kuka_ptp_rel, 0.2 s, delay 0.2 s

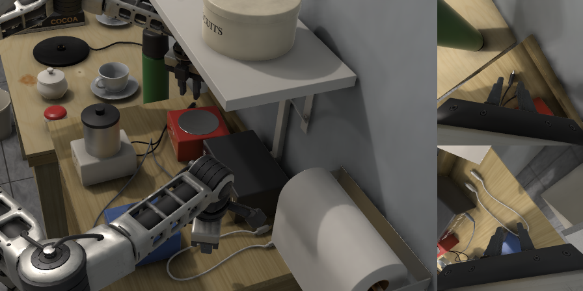R joints 116 71 -115 101 -74 76 -124, 443 -335 104, 12 21 -97, -46 -85 -24, 30. L joints 101 19 -117 57 -77 74 -103, 605 190 53, 11 10 -99, 67 -74 0, 29. Torso joints 430. Camera 130 -1008 954, 33 69 -64, 92 -38 6

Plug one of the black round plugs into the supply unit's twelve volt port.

L: PTP_REL {A1 -1.68, A2 -0.33, A3 -0.15, A4 -0.45, A5 -0.50, A6 -1.10, A7 -0.72}
